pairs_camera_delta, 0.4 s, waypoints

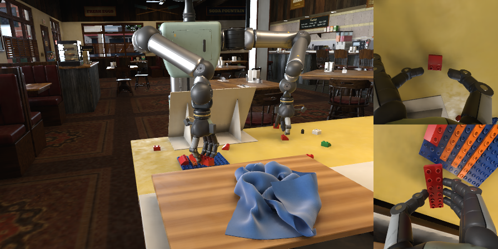R 60 117 1018, 4 96 27, 70 -22 68, 26, tips 0 -23 144, 23 21 146, 0 21 146, -23 21 146. L 485 41 1371, 3 97 26, -10 26 -96, 44, tips 0 32 129, 23 -103 129, 0 -30 131, -23 -100 132. Base. Camera 450, -3 -96 -26

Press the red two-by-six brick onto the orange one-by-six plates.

R: position x=-3 y=-15 z=+47 rotation rx=-0.1 ry=-23.8 rz=-6.8 grip=-15 thumb thumb_x=+0 thumb_y=+24 thumb_z=-10 index index_x=+0 index_y=-14 index_z=-5 middle middle_x=+0 middle_y=-14 middle_z=-5 ring ring_x=+0 ring_y=-14 ring_z=-5 | L: position x=+0 y=+0 z=+0 grip=-1 thumb thumb_x=+0 thumb_y=+0 thumb_z=+1 index index_x=+0 index_y=+0 index_z=+0 middle middle_x=+0 middle_y=-1 middle_z=+0 ring ring_x=+0 ring_y=-4 ring_z=-4 | base forward=+0 left=+0 turn_left=+0.0
